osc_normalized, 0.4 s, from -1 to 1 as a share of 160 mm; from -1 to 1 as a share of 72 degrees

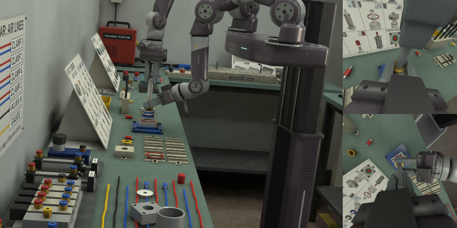R 436 -123 201, 0 -1 -100, -80 60 0, 19. L 436 -123 103, 68 -57 -47, -64 -77 0, 32. Base. Camera 951 1854 543, -29 -93 -22, -96 27 9

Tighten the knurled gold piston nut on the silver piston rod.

[0.002, -0.004, 0.002, 0.004, 0.002, 0.698, 1.00, 0.000, 0.000, 0.000, 0.000, 0.000, 0.000, 0.54, 0.000, 0.000, 0.000]
